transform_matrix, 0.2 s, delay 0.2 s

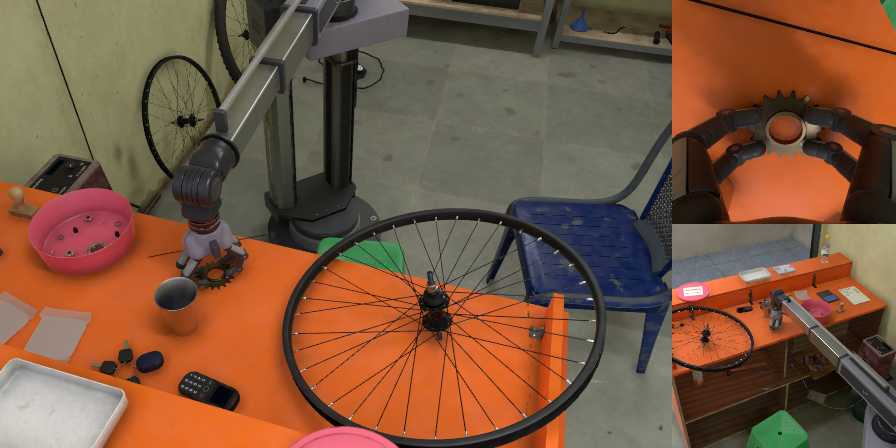R 755 -670 0, 0 0 -100, -1 100 0, 37, tips 19 -27 131, 18 26 130, -18 26 130, -18 -27 130. Camera 1584 -861 957, -62 36 -70, 49 87 1
matrix: -1.000 -0.008 -0.003 0.755 -0.008 1.000 -0.003 -0.670 0.003 -0.003 -1.000 0.000; gripper: 0.037; thumb: 0.019 -0.027 0.131; index: 0.018 0.026 0.130; middle: -0.018 0.026 0.130; ring: -0.018 -0.027 0.130

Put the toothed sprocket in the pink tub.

matrix: -1.000 -0.008 -0.003 0.755 -0.008 1.000 -0.003 -0.670 0.004 -0.003 -1.000 0.000; gripper: 0.028; thumb: 0.019 -0.022 0.131; index: 0.018 0.022 0.130; middle: -0.018 0.021 0.130; ring: -0.018 -0.022 0.130
